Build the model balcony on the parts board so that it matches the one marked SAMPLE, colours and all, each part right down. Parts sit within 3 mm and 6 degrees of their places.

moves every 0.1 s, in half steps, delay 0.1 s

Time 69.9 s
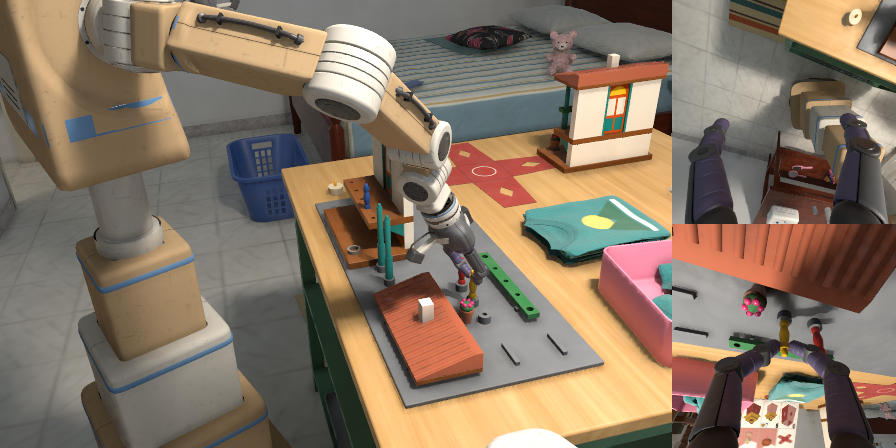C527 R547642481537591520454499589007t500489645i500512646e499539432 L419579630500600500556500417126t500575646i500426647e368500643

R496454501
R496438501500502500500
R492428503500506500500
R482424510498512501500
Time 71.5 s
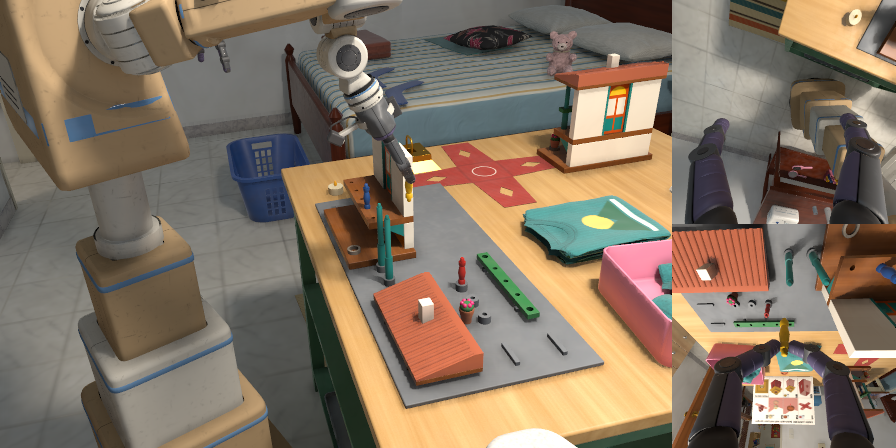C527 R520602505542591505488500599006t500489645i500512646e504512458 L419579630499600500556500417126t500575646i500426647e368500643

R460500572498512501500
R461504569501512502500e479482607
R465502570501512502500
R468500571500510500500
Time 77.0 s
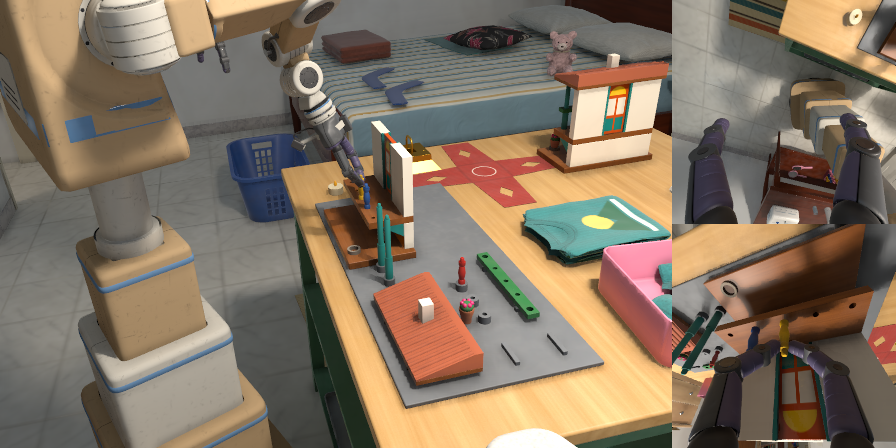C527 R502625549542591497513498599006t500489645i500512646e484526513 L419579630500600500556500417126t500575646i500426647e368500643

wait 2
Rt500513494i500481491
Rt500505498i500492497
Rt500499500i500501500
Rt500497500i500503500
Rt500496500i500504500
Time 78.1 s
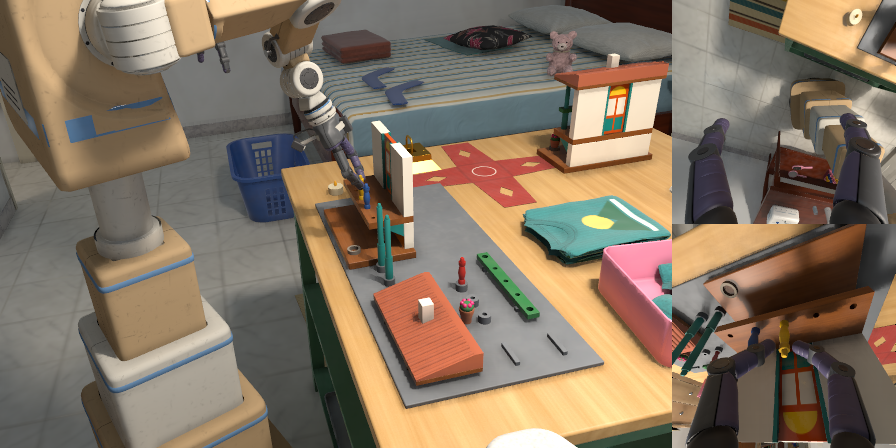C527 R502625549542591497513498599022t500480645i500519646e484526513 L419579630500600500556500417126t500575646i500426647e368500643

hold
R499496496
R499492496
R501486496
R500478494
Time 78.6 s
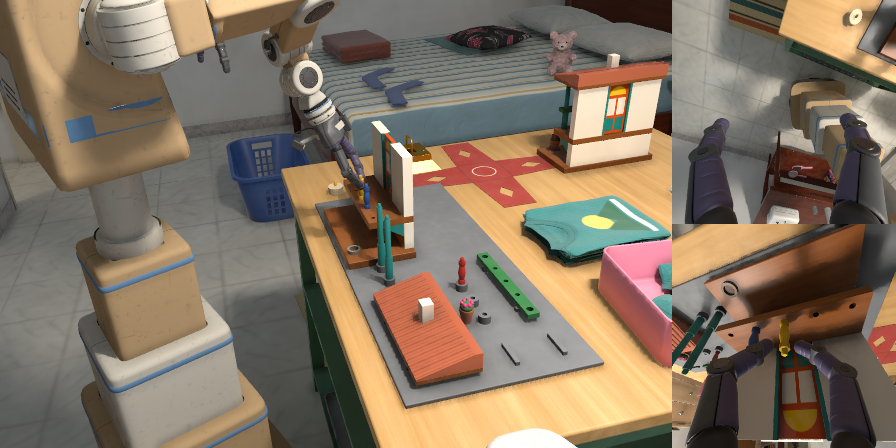C527 R502624549542591497512498599023t500480646i500520646e484525513 L419579630500600500556500417126t500575646i500426647e368500643

R498472494
R499472496
R499478498
R499486498
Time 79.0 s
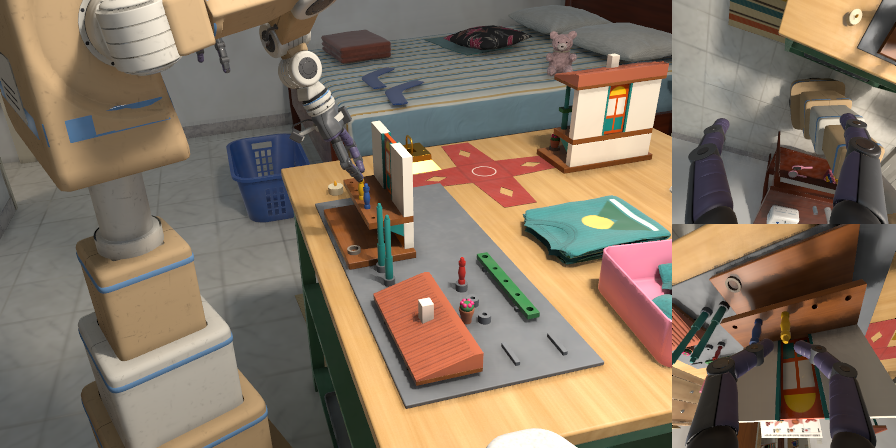C527 R502619549542591497512498599023t500480646i500520646e485522512 L419579630500600500556500417126t500575646i500426647e368500643

hold
hold
R500490487
R503478478498496501500
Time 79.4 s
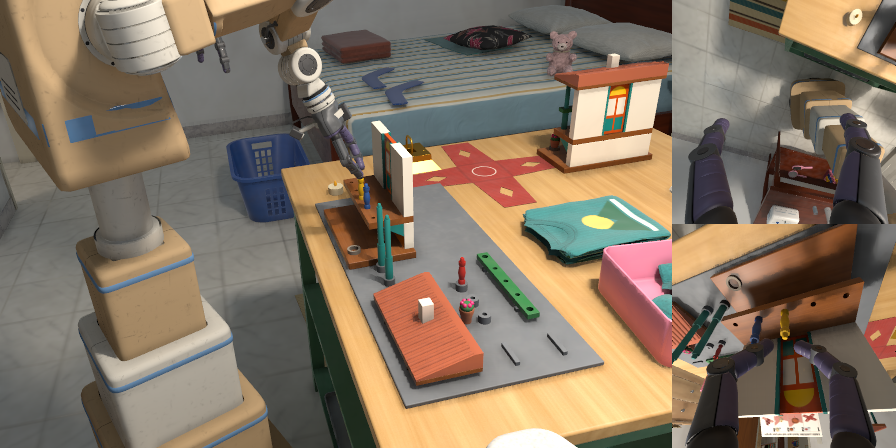C527 R502618548542591497512498599023t500480646i500520646e485521511 L419579630500600500556500417126t500575646i500426647e368500643

R508464461498494501500
R512456449498492501500
R518460436498488501500e533458444
R523468428496484501500
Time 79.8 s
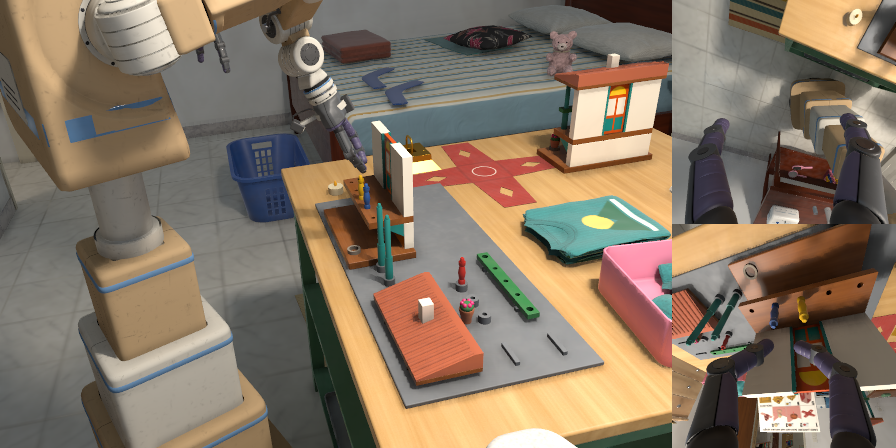C527 R504611539542591498506499600023t500480646i500520646e491514503 L419579630500600500556500417126t500575646i500426647e368500643

R528478418498480501500
R532488417498478501500
R536490415498476501500
R536490417500476500500
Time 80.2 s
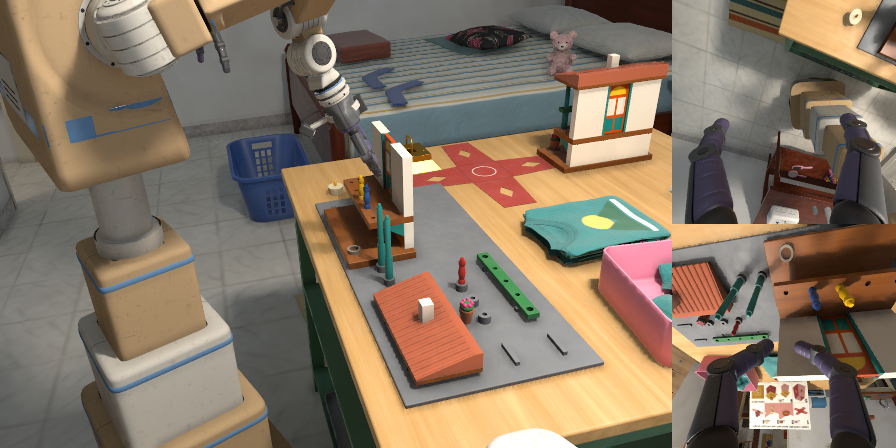C527 R511608523542591504490500600023t500480646i500520646e499509484 L419579630500600500556500417126t500575646i500426647e368500643

R538494421500476500500e531512377
R544500425500478500500e524532369
R552510431500480500500e512548373
R558520437500482500500e502556380
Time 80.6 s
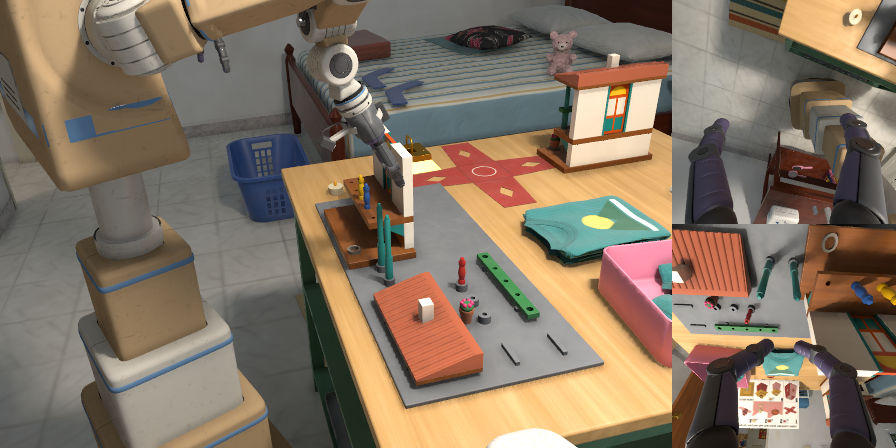C527 R520608508540591511474500597023t500480646i500520646e504514457 L419579630500600500556500417126t500575646i500426647e368500643

R561528445500484500500
R561534451500486500500
R559540458499486498500
R559544462499484498500
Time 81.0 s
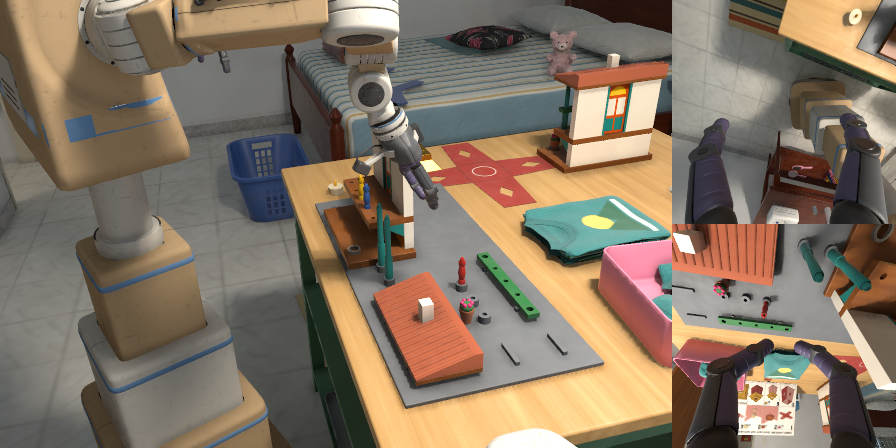C527 R535617496538591515463500593023t500480646i500520646e502523440 L419579630500600500556500417126t500575646i500426647e368500643

R553554469500482500500e494544470
R546562475502482499500
R533568484
R520568495501494497500
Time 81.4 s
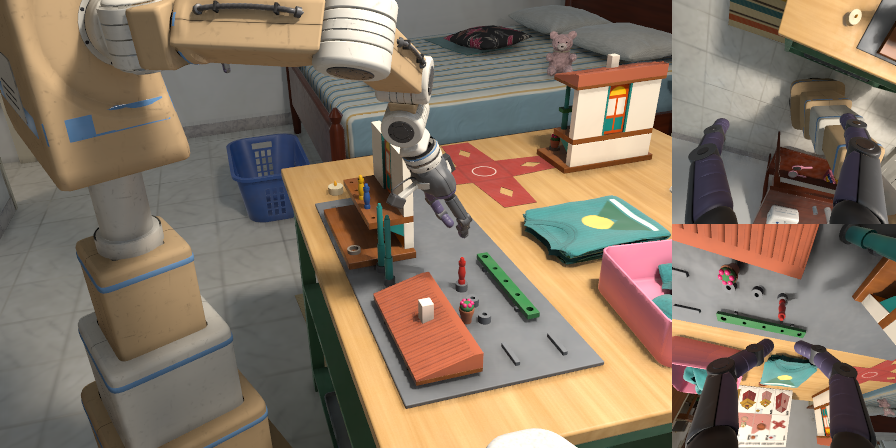C527 R544629492537591519455500589023t500480646i500520646e501531436 L419579630500600500556500417126t500575646i500426647e368500643

R507552502
R501536502
R496516501
hold
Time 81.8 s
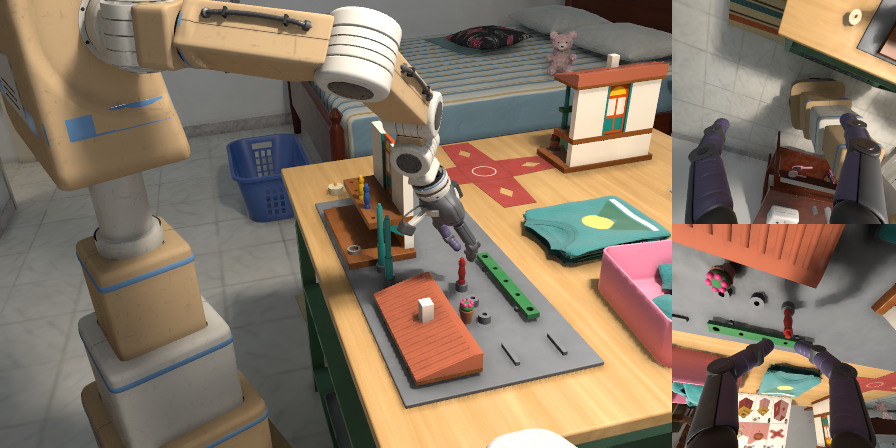C527 R545637492537591519454500589023t500480646i500520646e502536439 L419579630500600500556500417126t500575646i500426647e368500643

R496498501
hold
hold
R497498503
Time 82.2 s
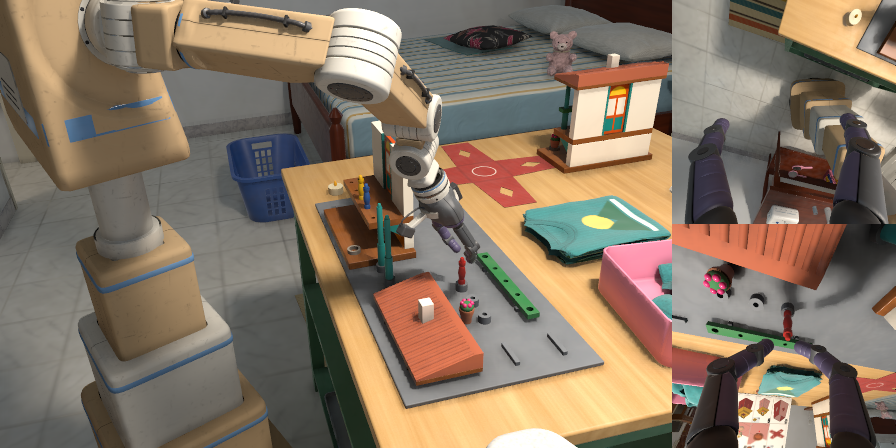C527 R545637492537591519454500589023t500480646i500520646e502536439 L419579630500600500556500417126t500575646i500426647e368500643

R498502505
R498506507
R496510508
R498512505
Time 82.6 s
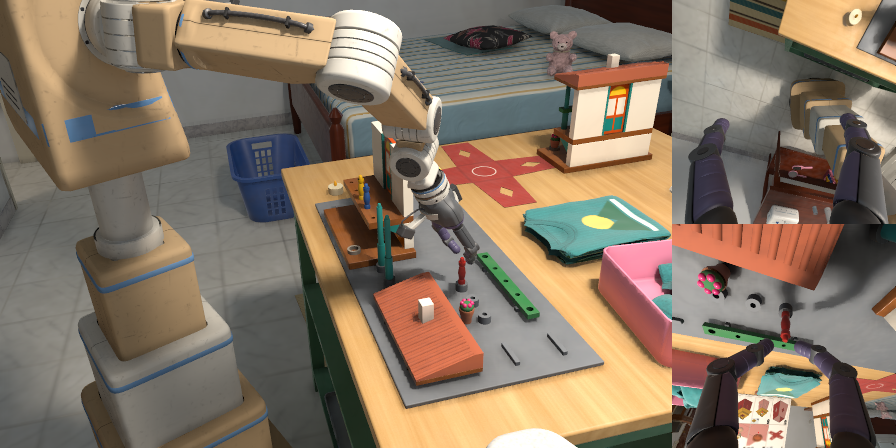C527 R545639493537591520454500589023t500480646i500520646e502537441 L419579630500600500556500417126t500575646i500426647e368500643

R498514501
R497514499
R496512501
R498508501
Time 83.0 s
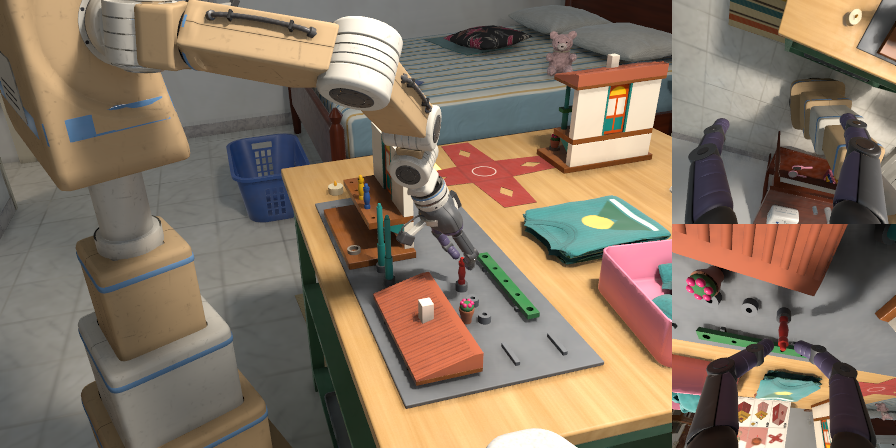C527 R545643493537591519454500589023t500480646i500520646e502540442 L419579630500600500556500417126t500575646i500426647e368500643

R497504499
R497500499
hold
hold
hold
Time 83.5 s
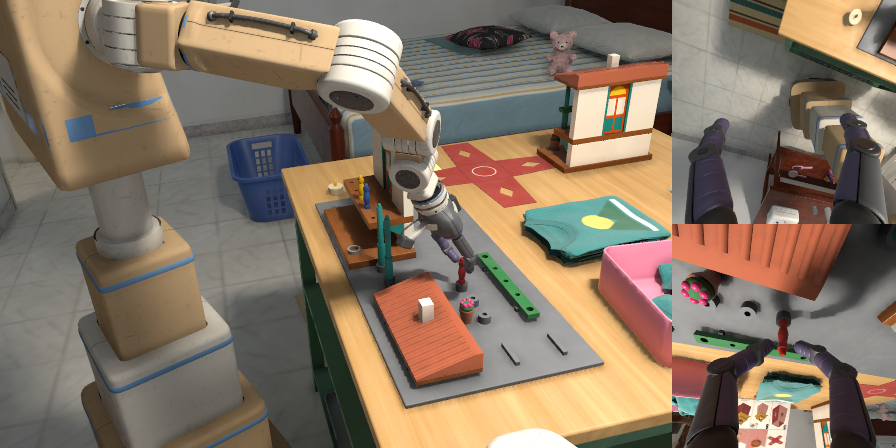C527 R545644493537591519454500589023t500480646i500520646e502540442 L419579630500600500556500417126t500575646i500426647e368500643

hold
R498496501
R496496501
hold
hold
R498496501
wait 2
R497496497
hold
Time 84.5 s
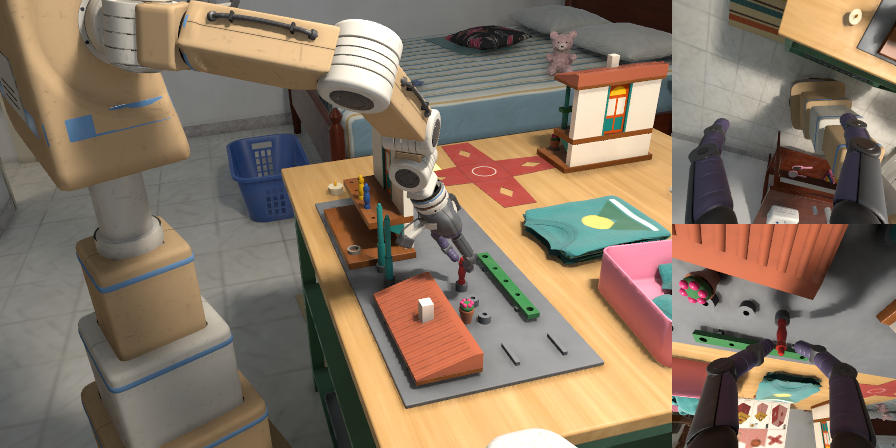C527 R545644494537591519454500589023t500480646i500520646e502540442 L419579630500600500556500417126t500575646i500426647e368500643

R498496494
hold
hold
hold
